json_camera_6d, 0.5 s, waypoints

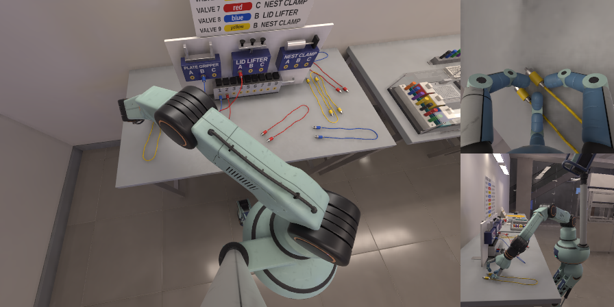R -339 -223 786, 4 -28 96, -4 96 28, 24, tips 0 -20 132, 17 10 132, -17 10 132. Base. Head -9 68. Camera 661, 0 -37 -93
{"arm": {"position": [-0.339, -0.223, 0.786], "rotation": [0.999, 0.045, -0.027, -0.036, 0.959, 0.280], "gripper": 0.024, "thumb": [0.000, -0.020, 0.132], "index": [0.017, 0.010, 0.132], "middle": [-0.017, 0.010, 0.132]}, "base": [0.000, 0.000, 0.000], "head": [-0.160, 1.189]}

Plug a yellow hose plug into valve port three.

{"arm": {"position": [-0.337, -0.220, 0.792], "rotation": [0.998, 0.053, -0.030, -0.043, 0.959, 0.280], "gripper": 0.024, "thumb": [0.000, -0.020, 0.132], "index": [0.018, 0.010, 0.132], "middle": [-0.018, 0.010, 0.132]}, "base": [0.000, 0.000, 0.000], "head": [-0.159, 1.189]}
